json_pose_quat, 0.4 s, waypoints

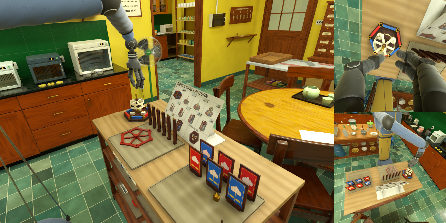R 886 58 252, -1 -1 -100, 11 -99 0, 28, tips 0 -26 176, 15 25 178, -15 25 178. Base. Camera 307 -1088 679, 52 72 -45, 80 -60 -5
{"arm": {"position": [0.886, 0.058, 0.252], "rotation": [0.002, 0.998, 0.056, -0.003], "gripper": 0.028, "thumb": [0.000, -0.026, 0.176], "index": [0.015, 0.025, 0.178], "middle": [-0.015, 0.025, 0.178]}, "base": [0.000, 0.000, 0.000]}

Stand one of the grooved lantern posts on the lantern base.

{"arm": {"position": [0.882, -0.008, 0.239], "rotation": [0.008, 0.953, -0.303, -0.013]}, "base": [0.000, 0.001, 0.000]}
